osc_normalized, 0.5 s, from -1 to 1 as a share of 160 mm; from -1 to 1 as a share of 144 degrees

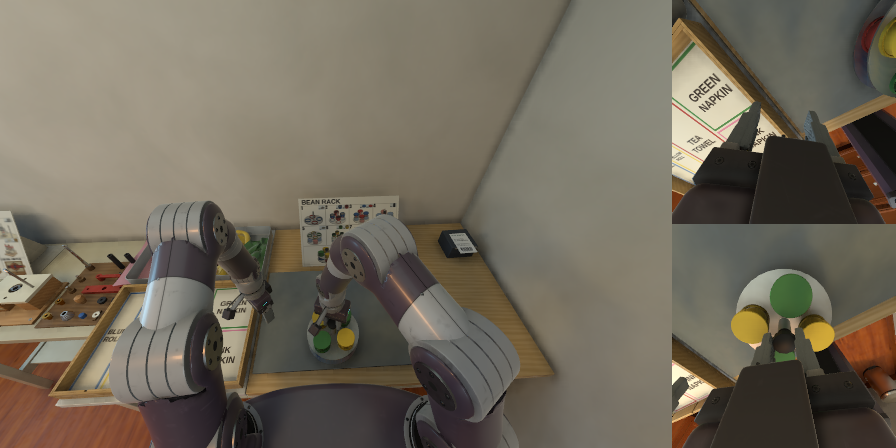R 352 -1 130, 1 0 -100, -35 -94 0, 31. L 393 225 132, 0 0 -100, -69 -73 0, 64. Base. Camera 26 -2 864, 72 -2 -69, -3 -100 0

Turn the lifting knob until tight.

[-0.007, -0.001, 0.005, 0.001, -0.003, -0.412, 0.55, 0.000, -0.002, 0.001, 0.000, 0.000, 0.000, -0.36, 0.000, 0.000, 0.000]
